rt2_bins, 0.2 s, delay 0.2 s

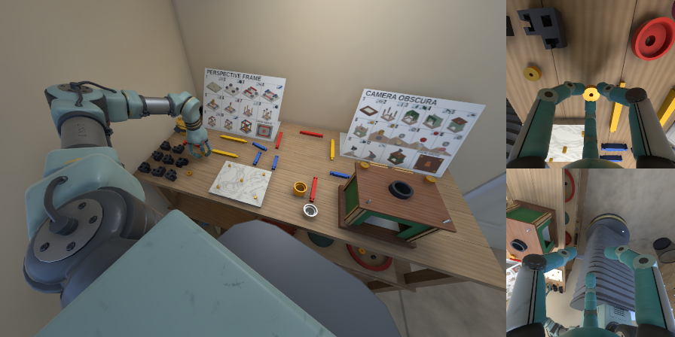R 336 -427 322, 0 29 -96, -100 0 0, 49, tips 0 -33 147, 28 16 147, -28 16 146. L 406 553 45, 0 0 -100, 68 74 0, 20, tips 0 19 146, 15 -9 145, -15 -9 146. Base. Head 35 50. Camera 87 45 599, 52 37 -77, 57 -82 0

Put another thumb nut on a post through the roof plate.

0 128 128 128 128 128 128 166 128 128 128 128 128 128 128 128 128 128 128 128 128 128 128 247 128 127 127 128 128 128 128 128 128 128 128 128 128 128
